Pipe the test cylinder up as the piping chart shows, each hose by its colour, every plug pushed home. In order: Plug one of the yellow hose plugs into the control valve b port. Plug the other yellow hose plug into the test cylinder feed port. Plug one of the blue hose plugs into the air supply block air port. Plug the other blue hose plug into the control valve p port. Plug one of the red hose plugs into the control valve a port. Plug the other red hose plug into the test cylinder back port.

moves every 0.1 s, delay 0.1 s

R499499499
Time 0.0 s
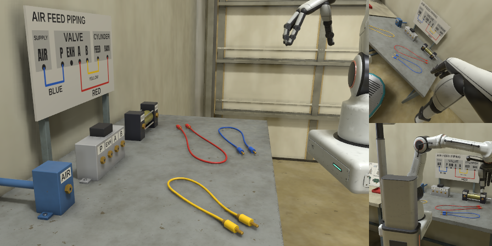C514 R622506588500600500400500498136t521485675i530648677m506649678r482650673l460647646e630440495

Ri499500500m500498500
Ri497500500m500473498r500485502l500497502
Ri494500500m501437479r501441491l502469509
Ri493500499m502424446r502417458l509424494
Rm503447440r503432425l510415454
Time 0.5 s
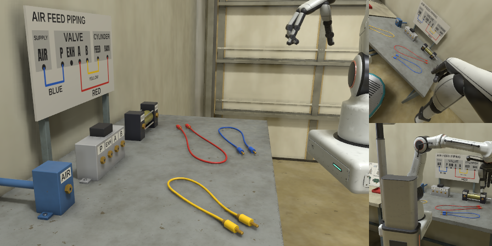C514 R622506588500600500400500498117t521484675i525648677m506598665r483605669l462624654e630440495

Rm502479459r502471436l506448436
Rm501496485r501495468l501487452
Rm500499491l500502483
Ri500501500m500500493r501500497l501502492
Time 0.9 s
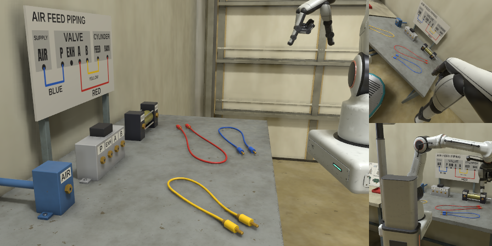C514 R622506588500600500400500498097t521484675i522643678m509562612r485557597l469554593e630440495

R493504491499498499500t500506501i500496500
R484511480496496498500t500511501i500490500
R473516469494494496500t500514501i500488500
R465519461492493495500t500513500i500489500
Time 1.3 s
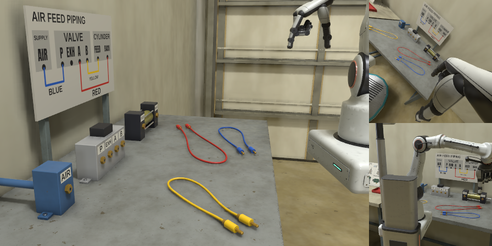C514 R618510583502600496400502494084t522493676i522635678m509562605r486557594l470556585e629440493

R461521455492492496500t500513500i500488500
R461522453492491496500t500513500i500489500
R462522453491492496500t500513500i500489500
R462523452491492497500t500511500i500488494
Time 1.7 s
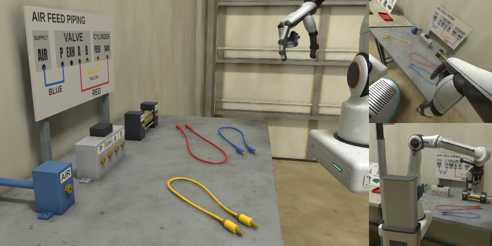C514 R601519563511598486402508481060t522510677i522620678m509562605r486557594l470556585e625438483

R463524451492491498500t500509497i499488488
R464525450493491498500t500509492i501489481
R464524450493492498500t501510484i502490485
R464521451493493499500t500507486i502490492
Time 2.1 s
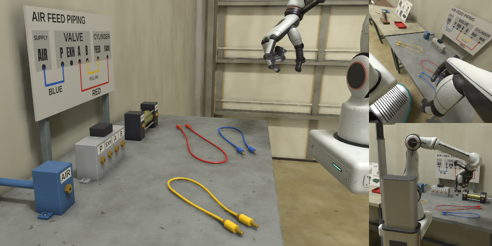C514 R586530541520595477406511467037t522524671i522603661m509562605r486557594l470556585e624437476

R464522450493493500500t500503491i501490498
R465522450494492500500t501507493i501494499
R466522449495493500500t502511495i501496499
R466522447495494501500t502510497
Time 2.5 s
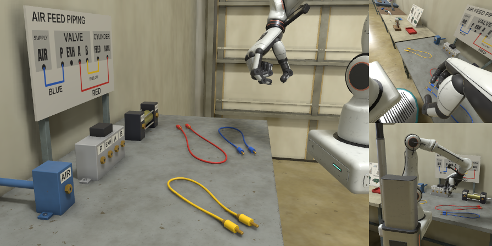C514 R573539521526592472411512455025t522531658i524593657m509562605r486557594l470556585e624437474

R467522445495494502500t501507499i500498500
R470521445496494502500t500496499i500497500
R471520445496494502500t500500498i501493498m500500497r499501497l500500498
R471519446496495503500t500502500i500499500m500500501r499500500l501500500
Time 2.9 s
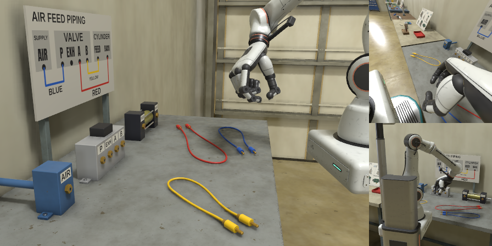C514 R559549497531590470417510445015t524540655i525591656m509562605r486557594l470556585e623437475

R472519445497495503500t500505499i500498499m500501500r499500500l500500499
R473520444497496504500t500503501i499503501m500500502r500500502l500500501
R475519445498497504500m500500501
R475518445498497505500
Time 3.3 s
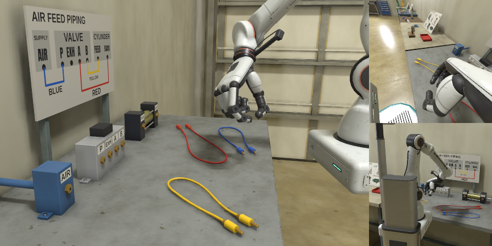C514 R546559470534589470424507436011t524543654i525589656m509562605r486557593l469556584e617438477

R474517442498497505500
R475518441499498505500
R477517442500499506500
R478517442500499506500
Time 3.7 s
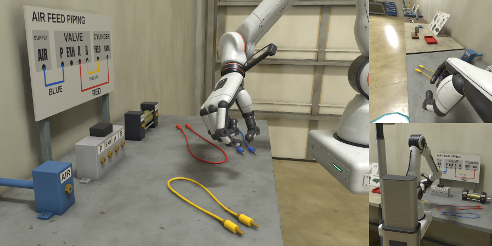C514 R535568444533590472428505431012t524543655i525590656m509562605r486557594l469556585e608439476

R478516443500499506500
R477515443501500507500
R480512452501501507500
R486508467500501506500
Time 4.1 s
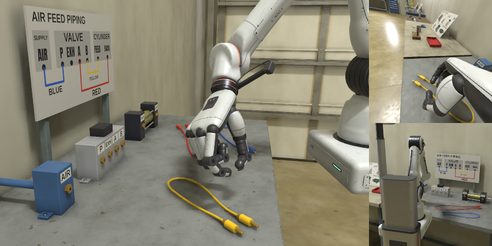C514 R525575419529593476430503428012t524543655i525590656m509562605r486557594l469556585e597442470

R491505479
R494503486499501503500
R497501492
R499500495
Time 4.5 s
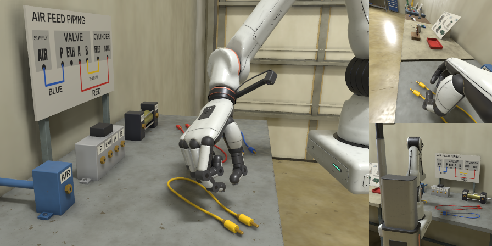C514 R522578411526594477430501428012t524543655i525590656m509562605r486557594l469556585e593444466

hold
hold
R500499501500500501500
hold
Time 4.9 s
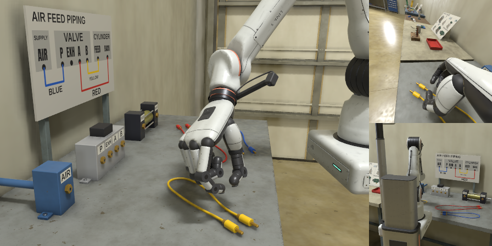C514 R521578409524594476430500429012t524543655i525590656m509562605r486557594l469556585e592444466

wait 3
R501499501
hold
R502499501
hold
R501499501
hold
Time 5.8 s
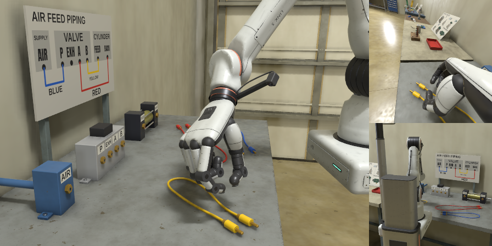C514 R521578410524594476430500429012t524543655i525590656m509562605r486557594l469556585e593444466

R501500501
R506505500500498500500
R510511498500497500500
R514514496500496500500
R515515496499496500500
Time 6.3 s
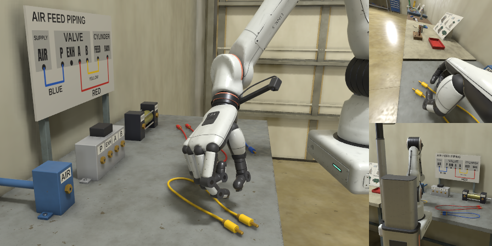C514 R524582409525594477432500427012t524543655i525590656m509562605r486557594l469556585e592444465

R515516496499497500500
R514517496500497500500
R511515496
R508512497500499500500
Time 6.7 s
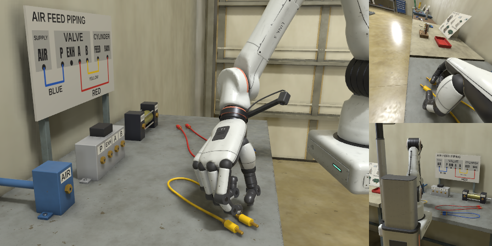C514 R530589407526594478436500423012t524543655i525590656m509562605r486557594l469556585e588446464

R506508498
R505506499
R505505502
R505504504
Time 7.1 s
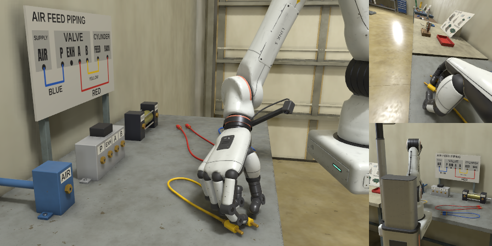C514 R533593406526594479437500423012t524543655i525590656m509562605r486557594l469556585e585447462

R507505505
R507506506t500503500i500497500
R505506504t500505500i500496501
R503505502i500496501
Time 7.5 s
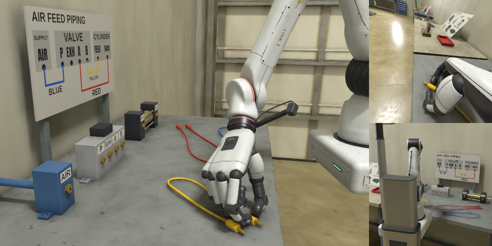C514 R535594407525594478437499423011t524544655i525589656m509562605r486557594l469556585e585447463

Rt500503500i499503501
Rt500503500
R500499501
Rt500503500
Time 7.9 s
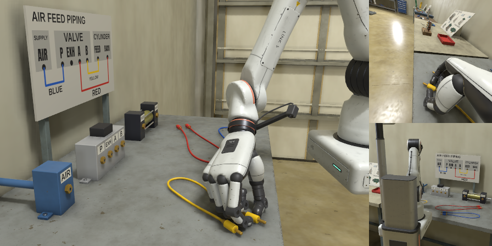C514 R535595408526594478437500423005t524549655i525588657m509562605r486557594l469556585e584448463

R500497501t500504500
R500496501
R500494501t500503500
R501492501t500502500
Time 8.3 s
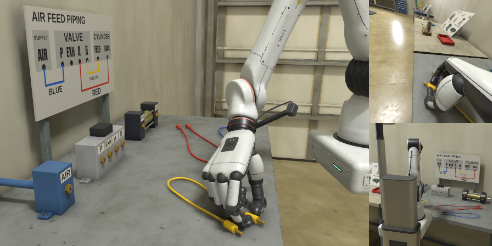C514 R535594408526594479437500423001t524553655i525589657m509562605r486557594l469556585e585447463

R501487501t500502500
R500483502t500502500
R498478503t500503500
R497477504
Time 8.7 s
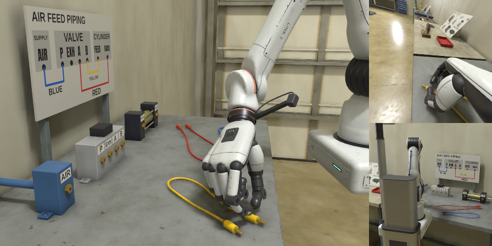C514 R535588408526594478436500423000t525555655i525589657m509562605r486557594l469556585e590445464

R497478505t500503500
R498482504t500499500i500499500
R499489503t500504497i501493497m500500498r500500498l501500498
Rt500501500i501497500m500501500r501500500l501500500
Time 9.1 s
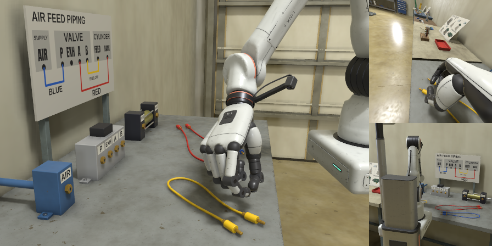C514 R534580410526594478436500423000t525557655i525589657m509562605r486557594l469556585e597442466

Rt500502500i501496500m500500501r500500501
R500500500i500497501r500500501l500500501
Ri500495500
Ri500495500
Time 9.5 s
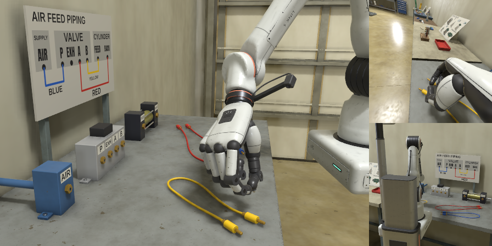C514 R533580410526594478437500423000t525560654i526584656m509562606r486557594l470556585e597442467

R499499499501502498500i501495500
R495498497504506495500i501495500
R491497494507509493500i501495500
R489495491508512492500i500498499
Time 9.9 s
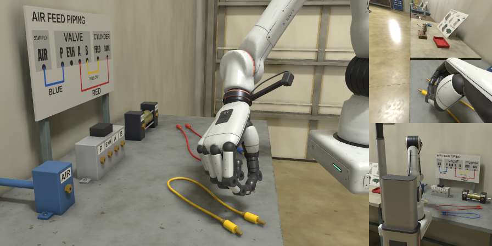C514 R532579409529594480433505426000t525559654i526578657m509561606r486557594l470556585e597442466

R489495490509514492500t501508496i501493495m500500497r500500497l501500497
R489495490509515493500t502514492i502487492m500499495r500500496l501500496
R489496490508515495500t502516491i503485491r500500496l501501496
R489497490508516496500m500500495r500500496l501501496
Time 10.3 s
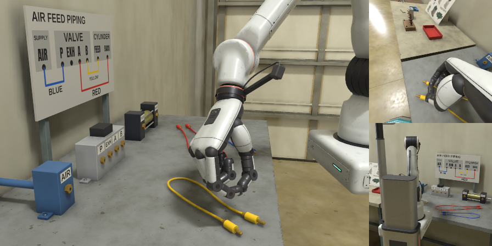C514 R528578405537592485422523442000t524560654i526577656m509561603r486557591l470556582e597442463

R489497490508517497500m500500495r500500496l501501496
R490497490507517498500m500500495r500501496
R491498490507517498500m500500496r500501496l500501497
R492498490507518500500m500500496r499501496l500501497
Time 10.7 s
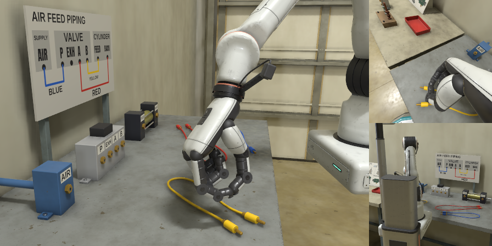C514 R522577400539591486412533467000t524561654i527576655m509561596r486557586l470557578e597443459

R492499491506519501500m500500496r499501496l500501497
R492500491505519503500m500501496l500501497
R493502491505518504500r500502498l500501498
R493501490504518505500m500502498r500502498
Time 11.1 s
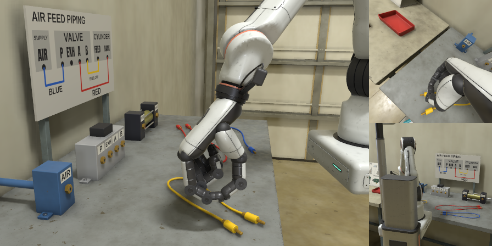C514 R517577395533593483406534500000t524561654i527576655m509562591r486558581l469559573e596444455

R493501491503519506500m500502499
R494503492503519507500r499502499
R494504492502518508500
R494504491501519509500
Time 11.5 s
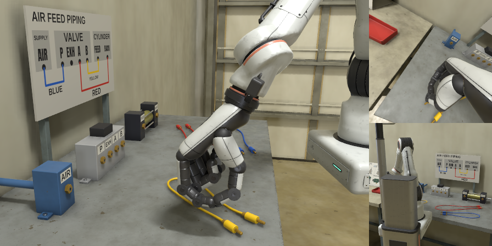C514 R513578390519596479407525527000t524561654i527576655m509564589r486561580l469559573e596445451

R494505492501520511500
R495507493500519512500
R496510493499519513500
R497515494498518514500
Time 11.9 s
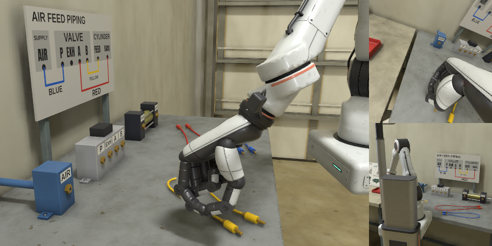C514 R508581386497597476416510554000t524561654i527576655m509564589r485561580l469559573e596447444

R497519495498515514500
R499523498498509509500
R501524499499504504500
R501521502
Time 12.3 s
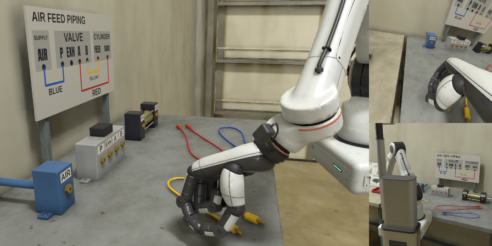C514 R506590384477594476426500568000t524561654i527576655m509564589r485561580l469559573e593453434

R501514502t502514492i502487493
R501506502t501505496i501495496m500498504r500499502l501499502
Rt500491500i499508500m500499506r500497509l501497508
Rt500482503i498514501m499499514r501495509l502496508
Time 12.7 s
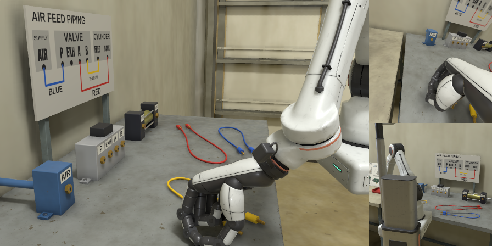C514 R506595384476594476427499568000t524560654i526576655m509563590r485561580l469559573e590456430

Rt500483504i498513502r500498510l501498508
Rt500490501r500500506l500500505
Rm500500503r500500503l500500502
Rr500500501l500500501
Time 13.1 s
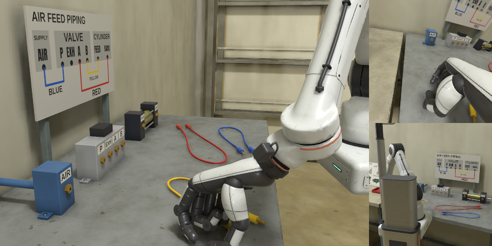C514 R506595384477594476427499568011t524543656i525590657m509562604r486557592l470555583e590456430

Rt500500499
Rl500500501
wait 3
R500498501
R501495502
R503490503
R506484505
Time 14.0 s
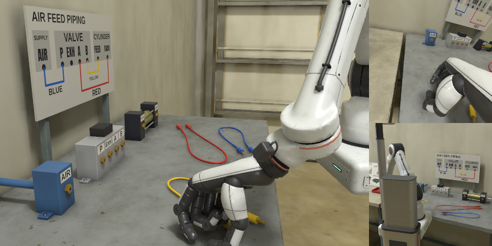C514 R506594384477594476427499568012t524543654i525590657m509562605r486557593l470555585e590456431

R508476508
R510472510
R509474509
R507479507
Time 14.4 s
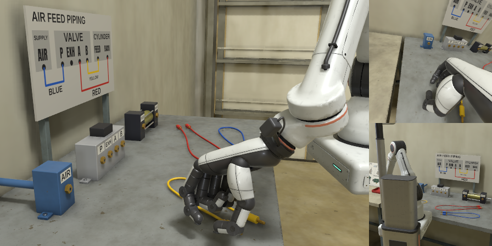C514 R509585387476594476427499568012t524543654i525590657m509562605r486557593l470555585e596450437

R505485505
R504491504
R502495502
R500497501
